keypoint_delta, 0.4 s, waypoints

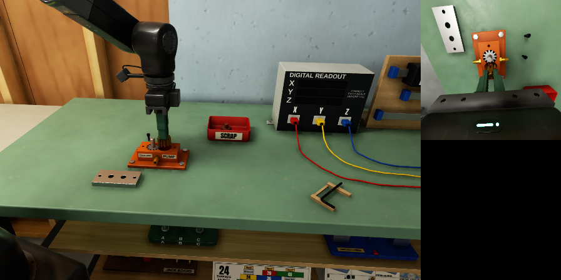R -113 331 622, 0 100 -1, 6 1 100, 11. Camera 415, 1 49 87, 100 -2 0

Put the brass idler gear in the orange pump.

R500504500500499511499499489
